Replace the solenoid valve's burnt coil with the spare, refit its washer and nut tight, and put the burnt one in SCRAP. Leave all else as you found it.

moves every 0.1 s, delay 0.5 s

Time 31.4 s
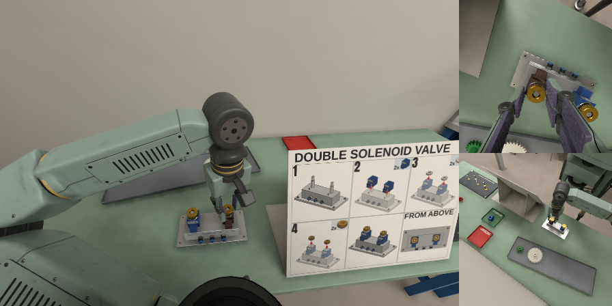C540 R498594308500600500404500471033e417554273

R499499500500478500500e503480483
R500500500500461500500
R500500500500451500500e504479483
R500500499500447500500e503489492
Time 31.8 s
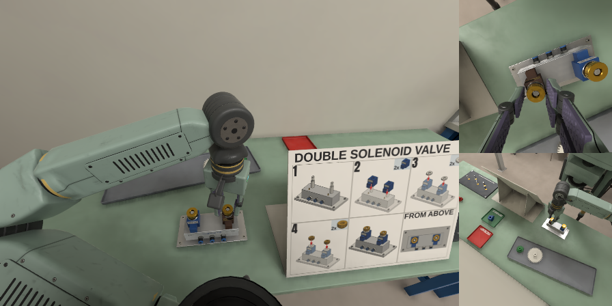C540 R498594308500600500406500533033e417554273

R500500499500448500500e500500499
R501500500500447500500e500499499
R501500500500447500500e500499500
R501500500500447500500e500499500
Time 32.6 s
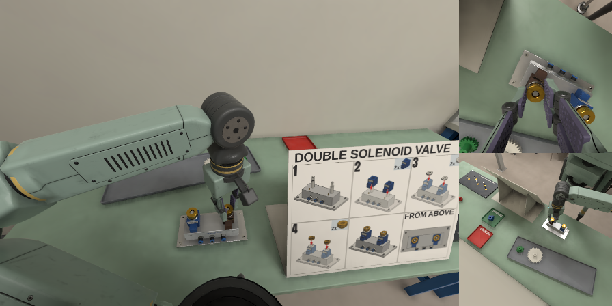C540 R498594308500600500428500431026e419544264

R501500501501447499500e501499499
R501500501501447500500e500500500
R501500501501447500500e500500500
R501499501500446500500e500500501
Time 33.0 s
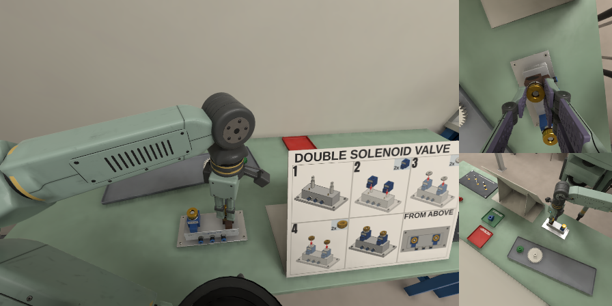C540 R498594307499600500500500400026e419544265

R501499501501447500500e500502502
R501499502501447500500e499501501
R501499502501448500500e500500502
R501500502501458500500e499501501
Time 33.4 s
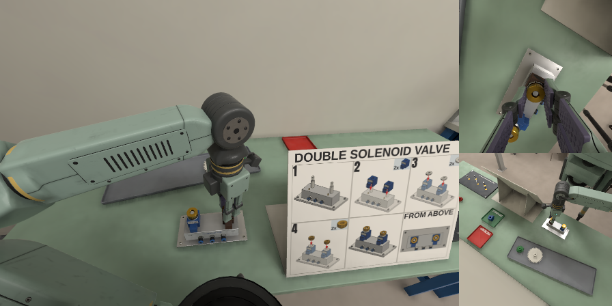C540 R498594307500600500571500430026e419544264

R500500502501470500500e499503501
R500500502501483500500
hold
hold
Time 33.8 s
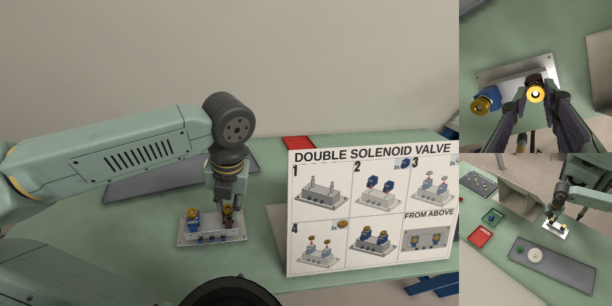C540 R498594307500600500600500502026e419544265

R500500500500500500500
hold
hold
hold
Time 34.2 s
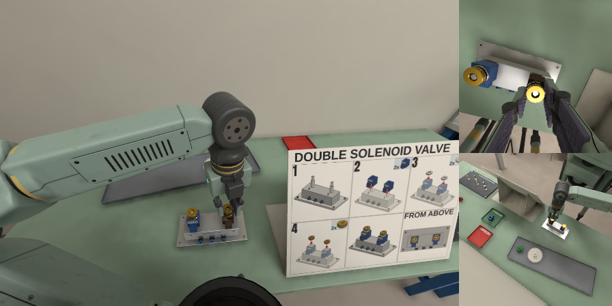C540 R498594307500600500592500539026e419544265

R500500501500514500514
R500500502500529500507
R500500502500541499500
R500500502501549499500e496525518
R500499502501552500500e499509507
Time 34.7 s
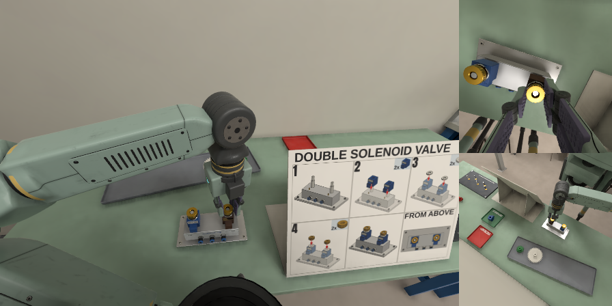C540 R498594307500600500592500539026e419543265

R501499502501554500500e500504504
R501500500500554500500e500505504
R500500500500553500500e500501501
R500500500500554500500e500498498
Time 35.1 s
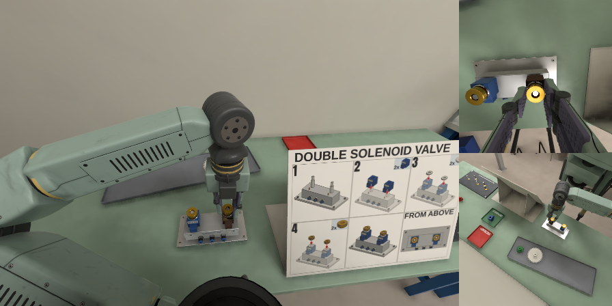C540 R498594307500600499600500494026e418551270

R500500500500553500500e500499499
R500501500500553500500e500498498
R500500500500553500500e500501501
R500500499500554500500e500501500
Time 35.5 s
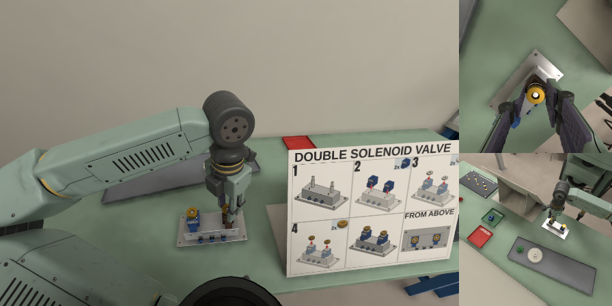C540 R498593308500600500557500418033e417554273

R500500500500554500500e500500500
R499500500500553500500e500500499
R500500500500553500500e501501502
R500500500500554500500e501498499
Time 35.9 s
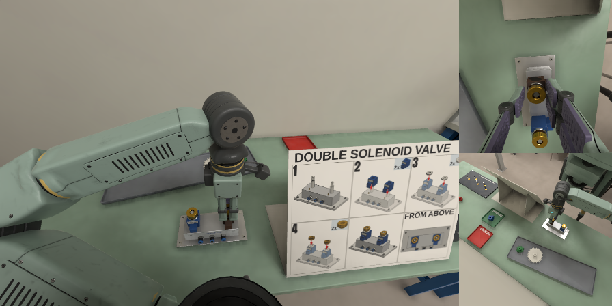C540 R498594308500600500482500402033e417554273

R500500500500554500500e501500501
R500500500500553501500e500500501
R500500500500552500500e500500500
R500500500500543500500e500501501
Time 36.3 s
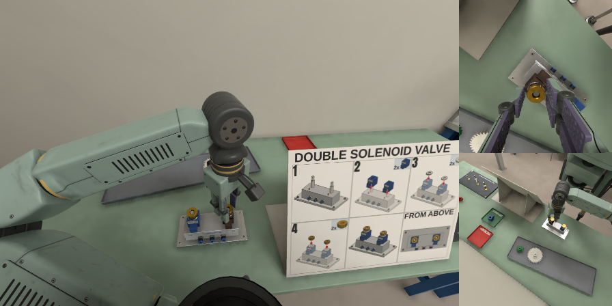C540 R498594308500600500423500436033e417554273

R499500500500528500489e500497497
R500500500500504500500e501486489
R500500499500479500500e503478483
R500499500500460500500
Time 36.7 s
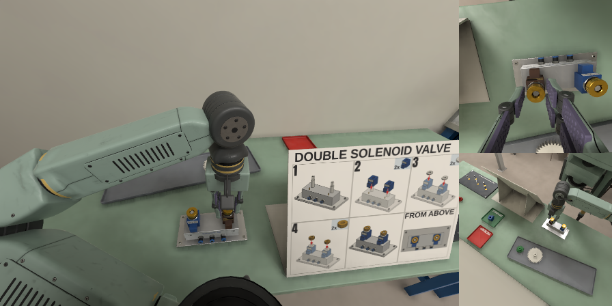C540 R498593308500600500401500510033e417554273

R500500500500451500500e505480484
R500500500500448500500e503490492
R500499500500447500500e501499499
R500499500500447500500e501498499
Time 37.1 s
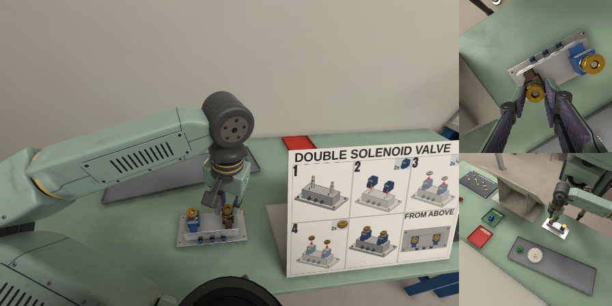C540 R498594308500600500404500528026e418550269

R500499500500447500500e500499500
R500499500500446500500e500499500
R500499501500447500500e500500500
R500499501500446500500e500502501
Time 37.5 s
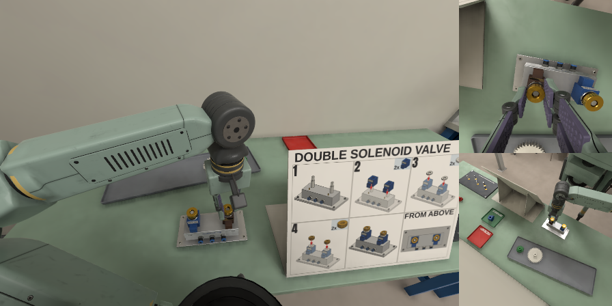C540 R498594308500600500411500455025e419544265

R500499501500447500500e500501501
R500499501501448500500e499501500
R500499501501446500500e500498498
R500499501501446500500e500499499
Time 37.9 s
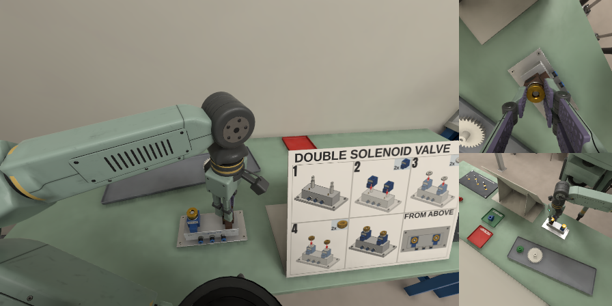C540 R498594308500600500461500408025e419544265

R500499501501446500500e500499498
R500499501501446500500e500500499
R500499501501446500500e500501501
R500499502500447500500e500499500
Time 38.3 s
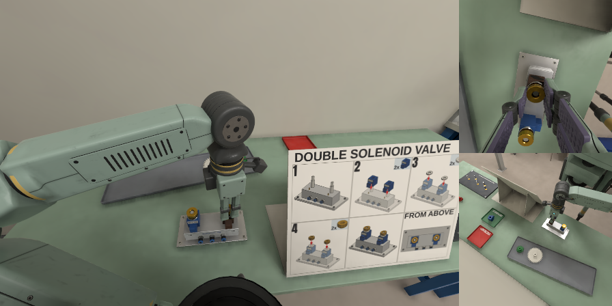C540 R498594307500600500547500412025e419544264

R499499502500448500500e500500500
R499499502501458500500e500502501
R499499502501472501514
R499499502501497501508
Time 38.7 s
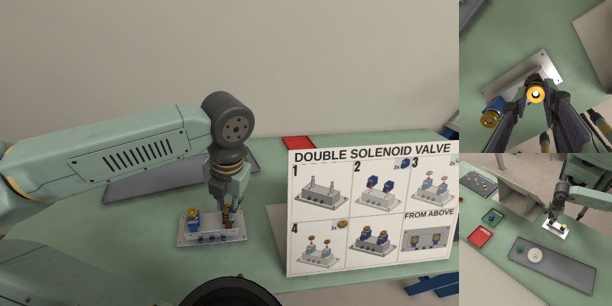C540 R498594307500600500596500472025e419544264

R499499501501521500500
R500500500500539500500
R500501500500549500500
R501501500500553500500e498518515
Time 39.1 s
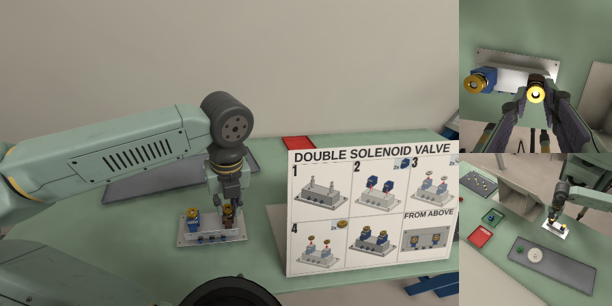C540 R498594307500600500595500533026e419543264

R500500500500553500500e501503504
R500500500500554501500e501498501
R501500500500553500500e501500502
R501500500500553500500e500498499
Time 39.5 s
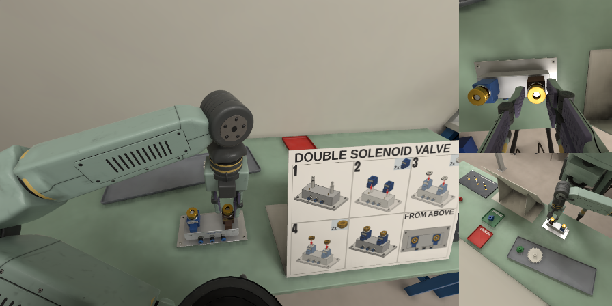C540 R497593308500600500599500483033e417553271

R500500500500553500500e500501501
R500500500500554500500e500500500
R500500500500553500500e500500500
R500500500500553500500e500500500
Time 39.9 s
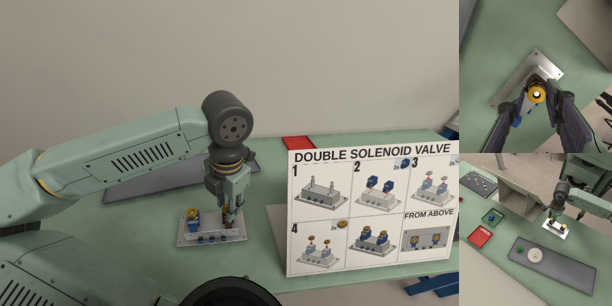C540 R498593308500600500558500418033e417554272

R500500499500552500500e500501501
R500500500500552500500e500498499
R500500500500554500500e500501501
R500500500500554500500e500500500
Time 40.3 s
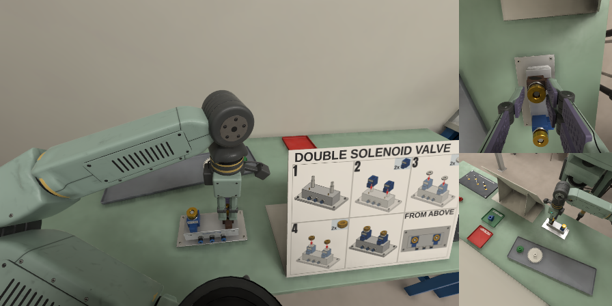C540 R498593308500600500481500402033e417554273

R500500500500553500500e500500500
R500500499500552500500e501499500
R500500499500552500500e501496497
R500500500500542500500e501500501
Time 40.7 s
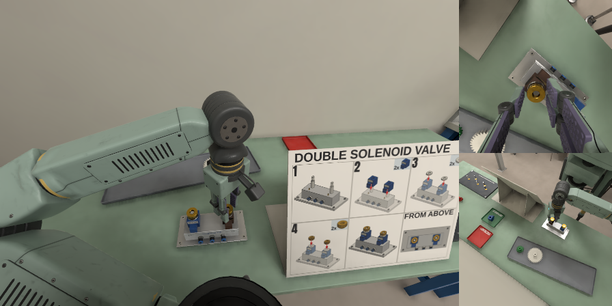C540 R498594308500600500423500437033e417554273

R500500500500531500500e500503502
R500500501500516500500
R500500500500505500500
hold
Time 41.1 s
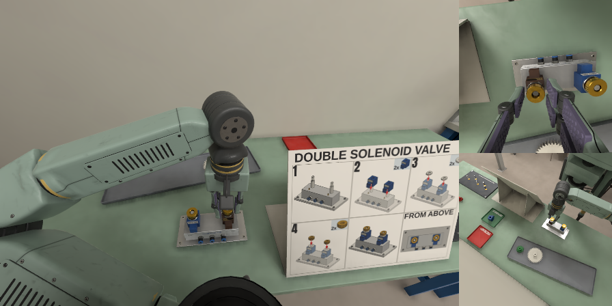C540 R498594307500600500402500519033e417554272

R500500500
R500500500500498500488
R500500500500487500500e501488491
R500500500500473500500
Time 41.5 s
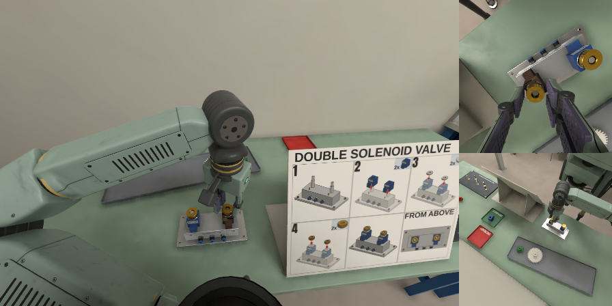C540 R498593308500600500412500547033e417555273

R500499500500460500500
R500500500500451500500e506476481
R500500500500448500500e503489491
R500499500500447500500e502495496
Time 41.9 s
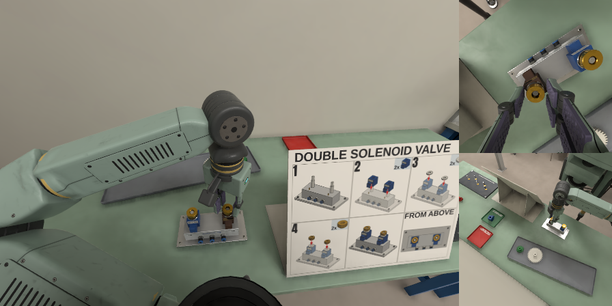C540 R498594307500600500408500540030e417553272

R500499500500446500500e500499499
R500499500500446500500e501499500
R500499501500446500500e500500500
R500499501500447500500e500501501
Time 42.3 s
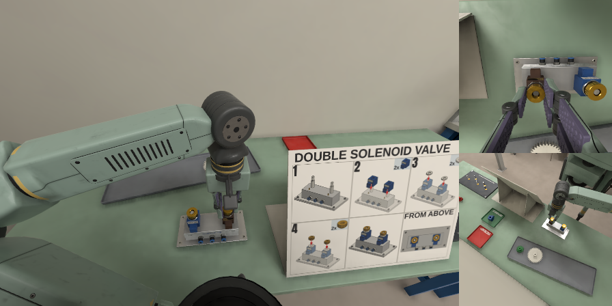C540 R498593308500600500401500484025e419545266

R500499501500447500500e500500500
R500499501500448500500e499501501
R500499501500446500500e500499500
R500499501500447500500e500499499
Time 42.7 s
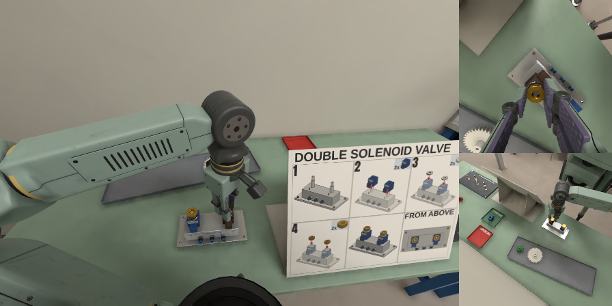C540 R498593308500600500452500412025e419544265

R500499501501447500500e500499498
R500499501501447500500e500500499
R500499501501446500500e499501501
R500499501501446500500e500500500
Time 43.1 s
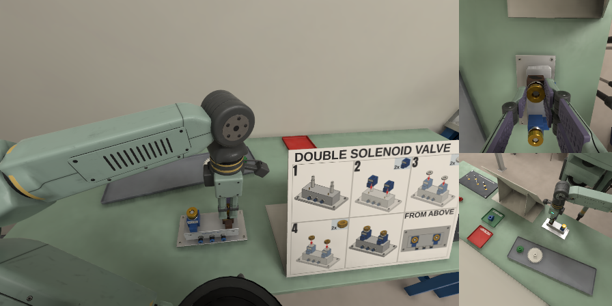C540 R498593308500600500529500404025e419544265

R500499502500446500500e500501501
R499499502500449500500e501497498
R499499502501457500500e500499499
R499500501501472501515e500500500
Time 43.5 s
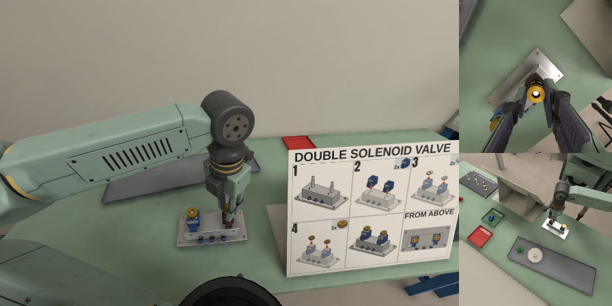C540 R498593307500600500583500444025e419543264

R499500502501496501508
R499500502501521500500
R500500500500539500500
R500500500500549500500e497523520
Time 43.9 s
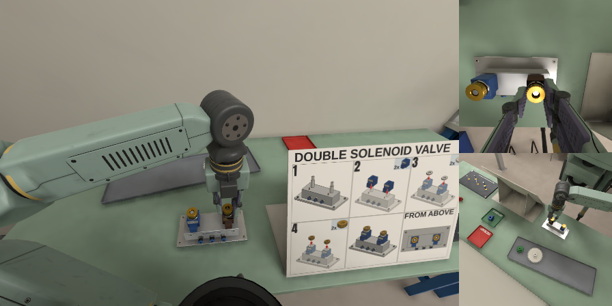C540 R497593307501600499597500524025e419544264

R501500500500552500500e499514513
R500500500500554500500e500508508
R500500500500553501500e500501503
R500500500500552500500e501497499
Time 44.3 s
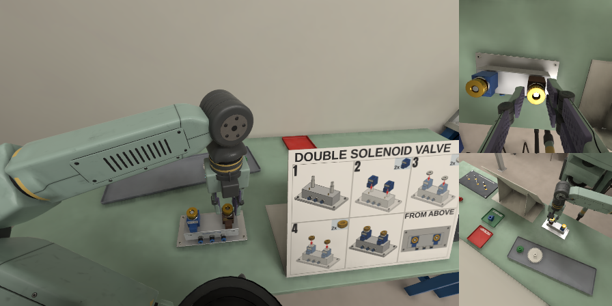C540 R497593308500600500600500503033e418550269

R501500500500553500500e500499499
R500500500500554500500e500498498
R500500500500553500500e500501501
R500500500500553500500e500500501
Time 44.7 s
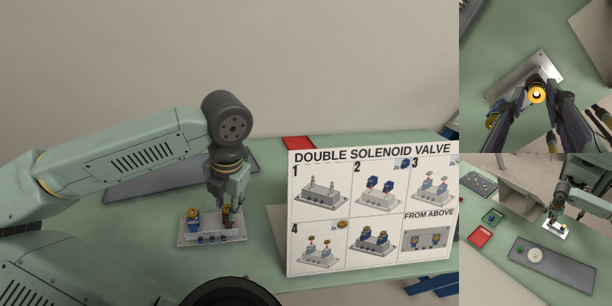C540 R497593308500600500573500431033e417554273

R501500500500554500500e500500501
R500500500500553500500e500500500
R500500499500553500500e500502501
R500500500500554500500e500499499
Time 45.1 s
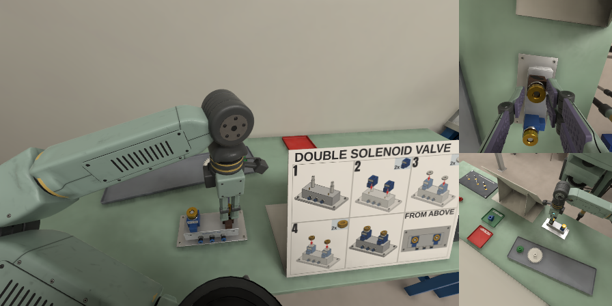C540 R498593308500600500511500401033e417553272

R500500500500554500500e500501501
R500500500500552500500e500500500
R500500499500553500500e500500500
R500500499500552500500e501498499
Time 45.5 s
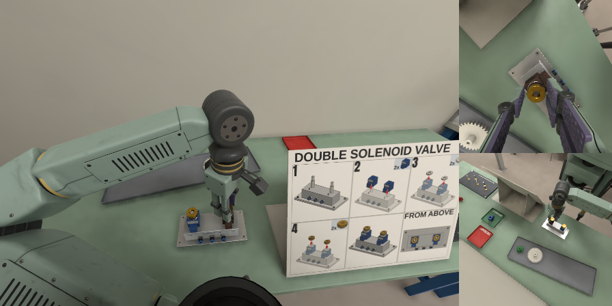C540 R498593308500600500437500422033e417554273

R500500500500543500500e500498498
R500500500500528500488e501494495
R500500500500503500500e502486489
R500500500500479500500e503479483
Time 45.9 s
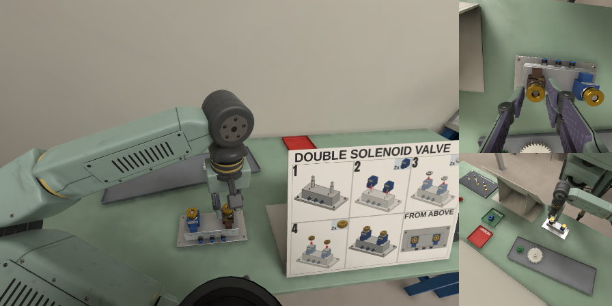C540 R498593308500600500400500491033e417554273

R500499500500461500500
R500499500500450500500e505481485
R500499500500447500500e502494496
R500499500500446500500e500498499
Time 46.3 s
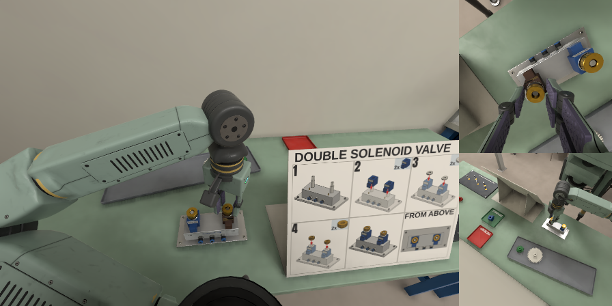C540 R498593307500600500409500542030e417553272

R500499500500447500500e500500501
R500499501500447500500e500499499
R500499501500447500500e500499499
R500499501500447500500e500499499
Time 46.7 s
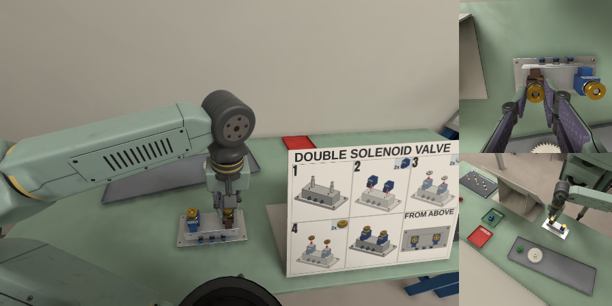C540 R498593308500600500401500483025e419544265

R500499501500447500500e500499499
R500499501500447500500e499502501
R500499501500446500500e499504503
R500499501500447500500e499501501
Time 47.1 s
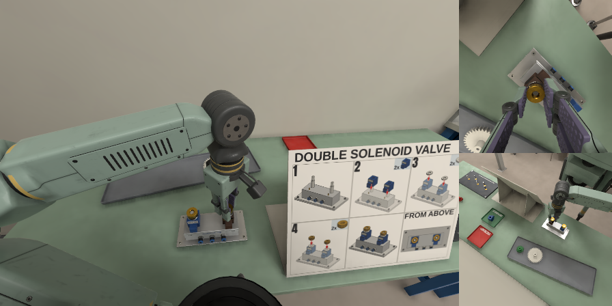C540 R498593308500600500452500412025e419543264

R500499501501446500500e499502501
R499499501501447500500e500499498
R499499501500446500500e500499499
R499499501500446500500e501498499
